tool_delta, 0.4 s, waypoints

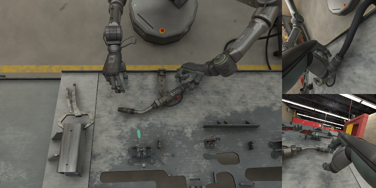R -83 1054 183, 28 67 -69, -31 -62 -73, 47, tips 18 23 148, 28 88 149, 7 88 149, -12 48 79, -26 47 70. L 211 1081 194, -40 68 -61, 47 -42 -78, 52, tips 18 -20 148, 28 -91 149, 7 -91 149, -12 -48 79, -26 -46 71. Camera 2027, 0 99 13, 100 0 0

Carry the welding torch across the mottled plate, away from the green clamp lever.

R500500500500500500501t500500500i500500500m500500500r500500500l500500499 L519500523499499501498t500499500i500501500m500501500l501500500
